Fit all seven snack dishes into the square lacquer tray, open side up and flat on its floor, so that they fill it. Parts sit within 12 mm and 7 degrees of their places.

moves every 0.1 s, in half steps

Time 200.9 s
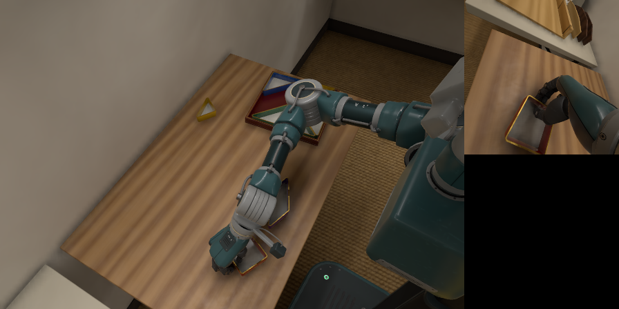C554 R493723325512599507418514445014t515532624i524561626m506561625r490540566l479539560e543666410

Rt500505500i500494500m500495500
Ri500494500m500495500
Rt499504500i500494500m500495500
Rt499505500i499494499m500495500
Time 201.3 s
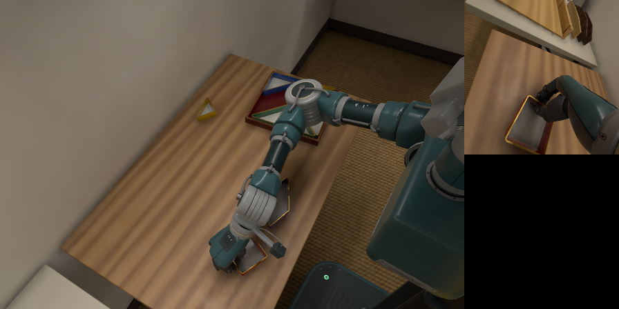C554 R493722325512599507418514445003t515537624i524555626m506555625r490540566l479539560e543666410

Ri499499499m500495500
Rt501506498i499496499m500498499
Rt502517493i498491497m499493496r500500497l500500498
R501500499t504528486i496485493m499488492l501500497
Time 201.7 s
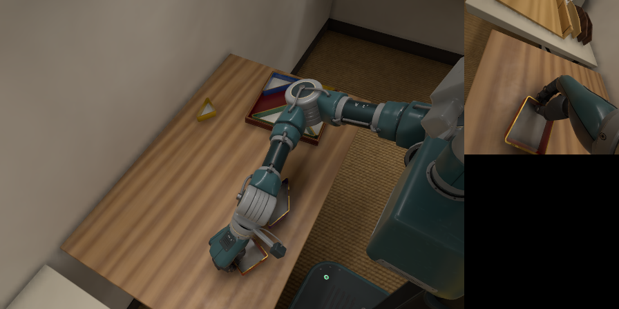C554 R493722325512599507418514445000t515539625i524553626m506553625r490540566l479539559e543666410

Rt504530485i496484493m499487492r500500497
Ri496483493m499486492r500500497l501501497
R501498499i496484493r500500497
R501496499l500500498
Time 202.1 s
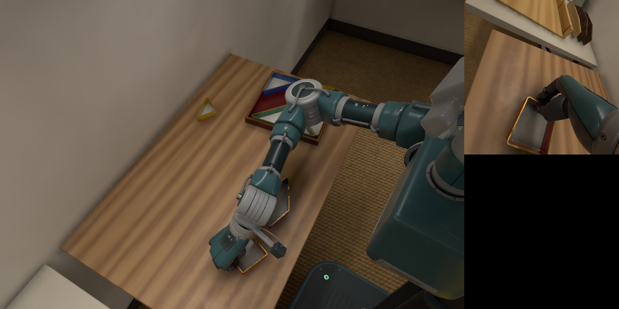C554 R493722325512599507418514445000t513540624i521552626m503552625r490540562l479540556e543666410

R501492499i498483492r500500497l500500498
R501488499
R500482497m504489494r500501497l500501498
R499476499t503530485i494485493l500501498
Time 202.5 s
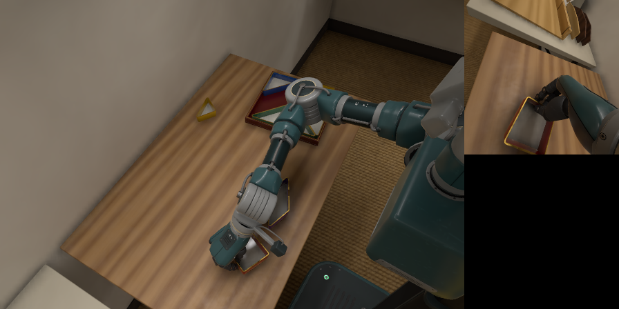C554 R493720325512599507418514445000t516538624i527550625m503552624r490540559l479540553e543665410

R499470499501500499500i493487494m502488493r500501498
R499464499
R501462501501500499500t503531485r500501499l500501499
R503462506501500499500
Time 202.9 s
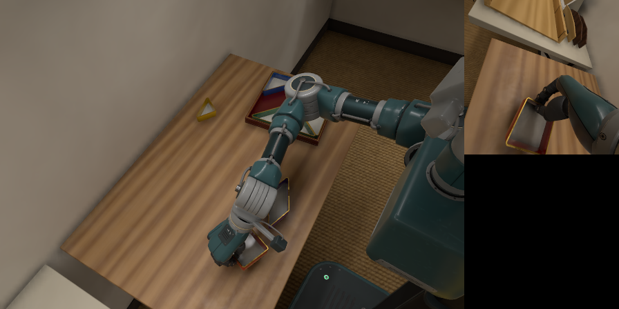C554 R493713325513599508418515445000t515539624i524551625m509552624r490541557l478541552e542661411

R505470514
R510478526501502499500r499501499
R514484539e523484531
R519488545501502499500e532484541
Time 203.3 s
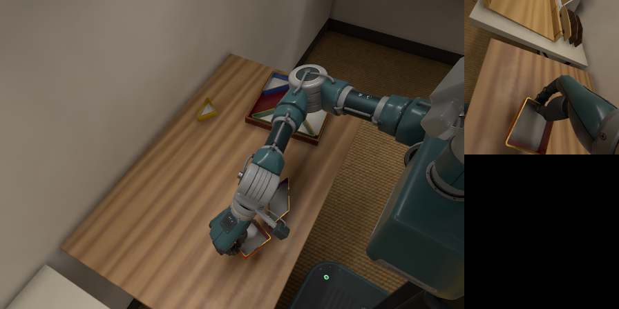C554 R495708331513599508417516446000t515539624i524551625m509552624r490542556l478542551e545657416

R522494553e541488544
R522496559500502500500
R521498562500504500500
R524500562501504499500
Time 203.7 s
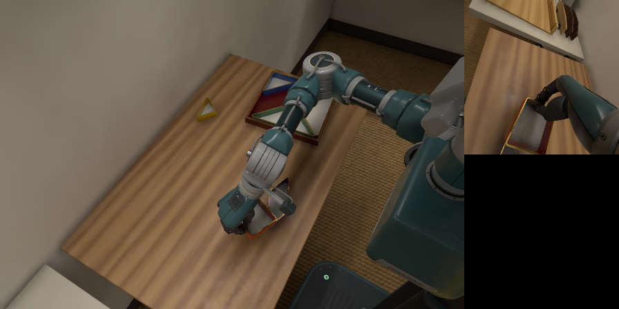C554 R500707344513599508416515448000t515539624i524551625m509552624r490542556l478542551e555655425

R526500561
R523500560500502500500
R520500560500504500500
R520500560
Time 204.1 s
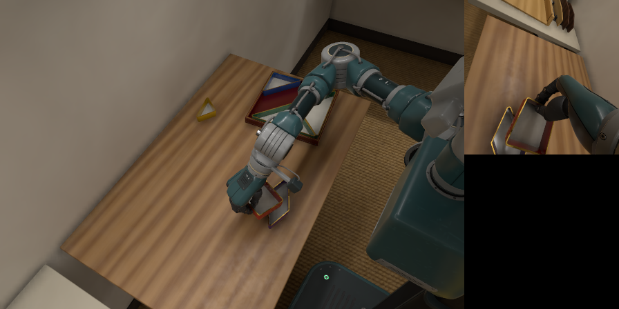C554 R505707358513599507415515450000t515539624i524551625m509552624r490542556l478542551e568655434

R520498560501504499500e560488529
R519496562t504531484i496487494e561486528
R517496560501502499500e557486524
R517498560500504500500e559490519
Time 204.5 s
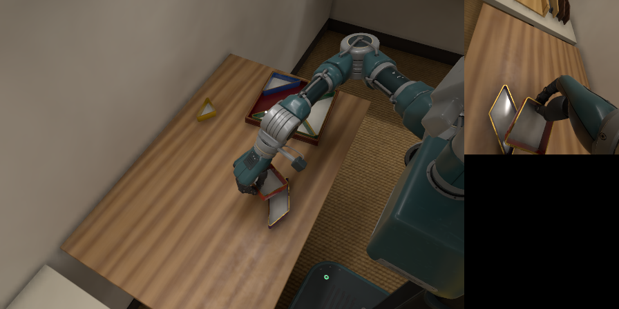C554 R509707372514599507414516451000t515539624i522551626m508552624r490542556l478542551e580652439

R519498559e559490517
R522498559501502499500t504531485i498485493m496487493
R524500559501502499500
R523500560500504500500
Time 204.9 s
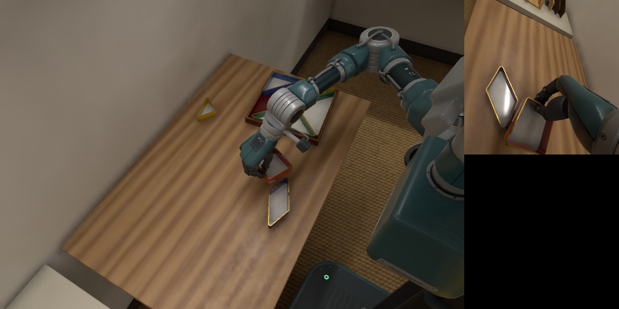C554 R513706386514599507413516453000t516539624i527550625m509552625r490542556l478542551e593650443

R523500560i494491497m496486492
R523500560501504499500
R523500563
R521498565500502500500i495486494m498487493
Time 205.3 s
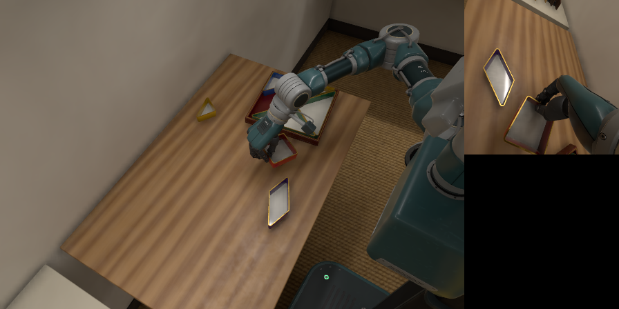C554 R518707400514599507412516456000t516540624i524552626m506552625r490542556l478542551e606649444

R521498565500502500500
R523500563501504499500
R523500560501504499500
R522498559500504500500m496487492e537490496
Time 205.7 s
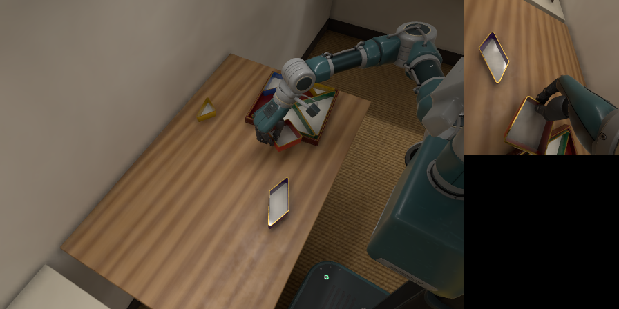C554 R523707414514599506411516458000t516539624i524552626m509552625r490542556l478542551e616648443

R520498557e534490496
R520498560500502500500e531494496
R520500563501504499500e527492497
R521498565
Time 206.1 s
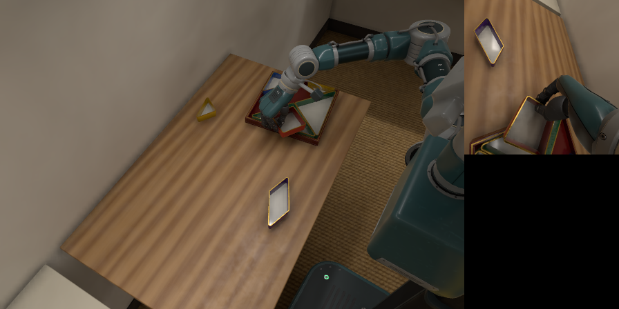C554 R528707428515599506410516460000t516539624i524552626m508552624r490542556l478542551e622646442

R523496563500502500500
R526498561500504500500
R524500559
R520498557501502499500
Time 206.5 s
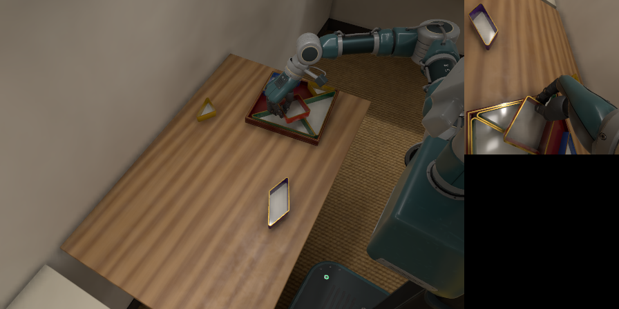C554 R533707442515599505409515462000t516539624i524552626m508552624r490542556l478542551e627646441

R520498557501504499500
R522500559
R523500560500502500500
R520498560500504500500
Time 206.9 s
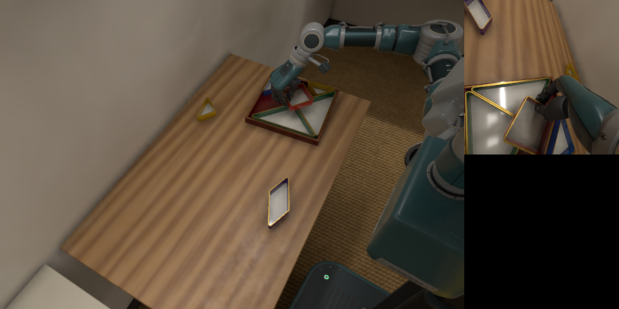C554 R537707456515599505408516463000t516539624i524552626m508552624r490542556l478542551e628646441

R519498559
R516500553503502500500
R512502543
R511506533500502500500
